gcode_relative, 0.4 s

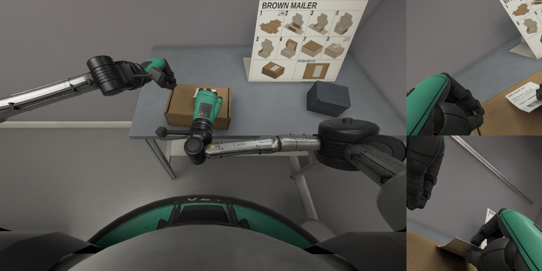R 467 -4 124, 79 -8 -61, 58 -21 79, 0, tips 16 42 124, 17 52 125, 7 45 63, -10 43 56, -22 42 51. L 495 107 153, 22 -32 -92, -94 18 -29, 0, tips 15 -42 124, 22 -52 126, 4 -50 125, -12 -51 122, -28 -53 109. Base. Head 0 57. Camera 90 0 515, 50 0 -87, 0 -100 0

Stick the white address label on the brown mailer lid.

T1 G91 G1 X-6.1 Y-0.1 Z-11.8
T2 G91 G1 X6.9 Y-25.3 Z-0.9 A10.1 B1.3 C-12.9 S0.0
